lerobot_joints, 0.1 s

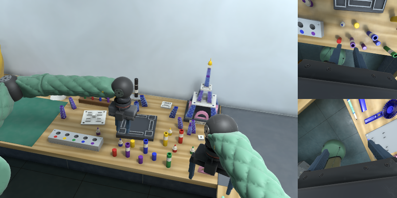R joints -3 115 19 125 -61 87 -141, 537 -442 1049, 0 0 -100, 0 -100 0, 110. L joints 96 29 -83 104 -83 99 -92, 722 0 944, 0 1 -100, 22 -98 -1, 34. Torso joints 480. Base. Camera -110 -560 1767, 74 39 -55, 48 -87 3
{"right_j1.pos": -3.2, "right_j2.pos": 114.9, "right_j3.pos": 18.8, "right_j4.pos": 124.7, "right_j5.pos": -61.4, "right_j6.pos": 87.3, "right_j7.pos": -141.0, "right_grip.pos": 100, "left_j1.pos": 95.5, "left_j2.pos": 28.8, "left_j3.pos": -82.8, "left_j4.pos": 104.0, "left_j5.pos": -83.2, "left_j6.pos": 98.5, "left_j7.pos": -91.6, "left_grip.pos": 31, "t1.pos": 479.9, "forward.pos": 0.0, "left.pos": 0.0, "turn_left.pos": 0.0}

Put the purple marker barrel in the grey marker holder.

{"right_j1.pos": -3.2, "right_j2.pos": 115.0, "right_j3.pos": 18.9, "right_j4.pos": 124.8, "right_j5.pos": -61.3, "right_j6.pos": 87.3, "right_j7.pos": -141.0, "right_grip.pos": 100, "left_j1.pos": 93.5, "left_j2.pos": 27.3, "left_j3.pos": -83.9, "left_j4.pos": 104.6, "left_j5.pos": -85.3, "left_j6.pos": 96.4, "left_j7.pos": -87.4, "left_grip.pos": 31, "t1.pos": 479.9, "forward.pos": -0.1, "left.pos": -0.2, "turn_left.pos": 0.0}
